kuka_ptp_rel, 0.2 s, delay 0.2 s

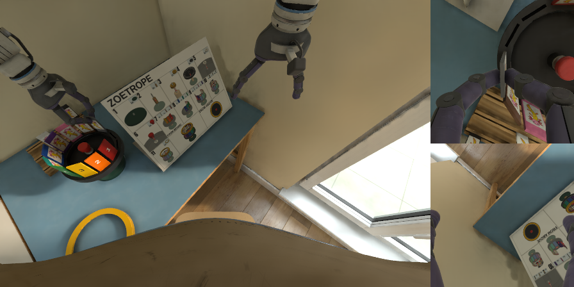R joints 124 9 -102 88 -84 32 78, 392 -118 1043, 0 0 -100, 0 100 0, 126, tips 0 -74 146, 0 74 147. L joints 116 53 -124 88 -68 23 118, 424 391 915, 3 -19 -98, -99 14 -6, 0, tips 0 9 145, 0 -7 146. Torso joints 476. Base. Camera 91 2 1328, 50 0 -86, 0 -100 0

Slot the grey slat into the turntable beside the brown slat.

L: PTP_REL {A1 -0.24, A2 -0.02, A3 -0.01, A4 -0.15, A5 0.17, A6 -0.08, A7 -0.09}
